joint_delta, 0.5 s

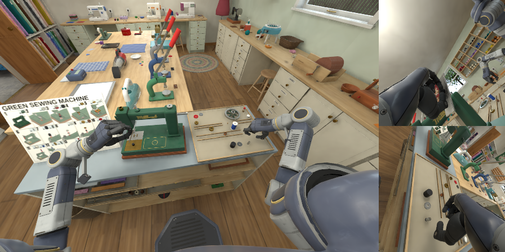R joints 66 34 -24 87 54 -106 -81, 425 -422 77, 14 -10 -99, 57 82 0, 14, tips 18 27 106, 17 68 108, 7 44 74, -10 40 66, -21 39 59. L joints 78 31 -70 94 133 -74 -94, 442 139 244, 39 -85 -34, 8 40 -91, 1, tips 17 -35 106, 19 -57 108, 6 -45 63, -10 -43 56, -22 -42 51. Torso joints 647. Base. Head -11 50. Camera 109 -16 624, 63 -13 -76, -20 -98 0

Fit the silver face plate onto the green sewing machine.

R500500500499500501499501t500499500m500500499l500500499 L394538683300646421536499t501490495i502509494m500500500r500500500l501500500 B500500500
